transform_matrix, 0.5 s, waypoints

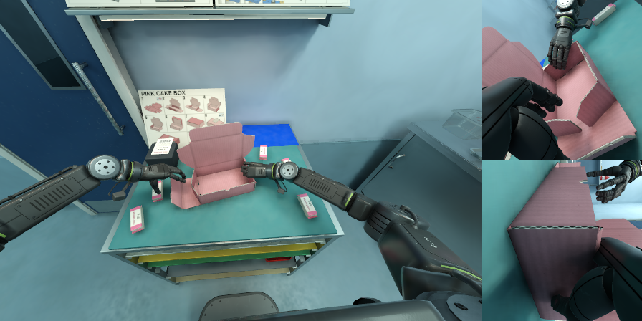R 585 -78 901, 69 28 -67, -14 96 25, 3, tips 9 33 102, 16 47 104, 3 50 105, -10 54 102, -24 57 92. L 488 212 973, 9 -18 -98, -37 91 -20, 81, tips 13 8 104, 18 -86 105, 4 -87 105, -11 -87 102, -23 -85 87. Base. Head -5 46. Camera 132 -7 1452, 69 -6 -72, -9 -100 0
right matrix: -0.709 -0.145 0.690 0.585 0.076 0.957 0.279 -0.078 -0.701 0.251 -0.667 0.901; gripper: 0.003; thumb: 0.009 0.033 0.102; index: 0.016 0.047 0.104; middle: 0.003 0.050 0.105; ring: -0.010 0.054 0.102; little: -0.024 0.057 0.092
left matrix: -0.927 -0.366 0.086 0.488 -0.376 0.909 -0.180 0.212 -0.013 -0.199 -0.980 0.973; gripper: 0.081; thumb: 0.013 0.008 0.104; index: 0.018 -0.086 0.105; middle: 0.004 -0.087 0.105; ring: -0.011 -0.087 0.102; little: -0.023 -0.085 0.087
base: 0.000 0.000 0.000
head: -0.089 0.804

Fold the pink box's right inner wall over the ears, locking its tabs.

right matrix: -0.710 -0.146 0.689 0.586 0.073 0.958 0.278 -0.078 -0.700 0.247 -0.669 0.902; gripper: 0.000; thumb: 0.021 0.061 0.086; index: 0.016 0.032 0.096; middle: 0.004 0.041 0.100; ring: -0.010 0.049 0.100; little: -0.025 0.054 0.091
left matrix: -0.927 -0.366 0.086 0.488 -0.376 0.909 -0.180 0.212 -0.012 -0.199 -0.980 0.973; gripper: 0.080; index: 0.018 -0.086 0.106; little: -0.023 -0.086 0.087
head: -0.092 0.803
